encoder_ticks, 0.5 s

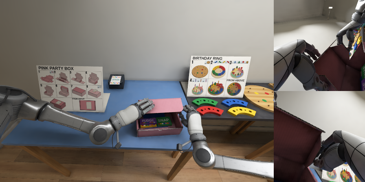R joints 22 63 -75 119 -67 -75 131, 539 -242 921, 87 13 -48, 50 -16 85, 5, tips 17 40 134, 25 62 135, 7 61 136, -11 61 132. L joints 67 50 -106 118 -70 -51 108, 510 -37 974, 72 -51 -46, 0 67 -74, 81, tips 11 -2 134, 24 -101 135, 6 -98 135, -11 -93 132. Torso joints 721. Base. Head 0 41. Camera 138 -1 1427, 75 0 -66, 0 -100 0
2301,2767,1197,3401,1284,1197,3538,5,17,40,134,25,62,135,7,61,136,-11,61,132,2808,2611,843,3392,1255,1465,3274,81,11,-2,134,24,-101,135,6,-98,135,-11,-93,132,721,0,0,2048,2049,2519

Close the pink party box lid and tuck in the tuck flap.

2300,2770,1196,3396,1278,1205,3549,5,16,40,134,25,62,135,7,60,136,-11,61,132,2805,2608,834,3376,1212,1481,3283,77,11,-4,134,25,-99,135,7,-97,135,-11,-93,132,721,0,0,2048,2049,2519
